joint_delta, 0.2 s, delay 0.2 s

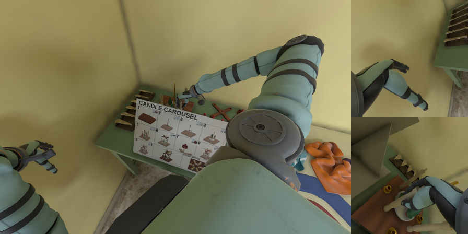R joints 75 101 -108 112 131 -12 -39, 404 -402 139, 5 5 -100, 85 52 6, 7, tips 13 30 104, 21 51 106, 6 48 105. L joints 30 1 -6 128 64 -158 81, 441 154 227, 0 0 -100, -100 0 0, 81, tips 13 10 103, 18 -89 104, 3 -90 105. Torso joints 305. Base. Head -41 49. Camera 85 -54 628, 45 -43 -78, -66 -75 4

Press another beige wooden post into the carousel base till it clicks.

R505504499503495496508493t501505499i498496499m499500500 L500500500500500500500500 B500500500
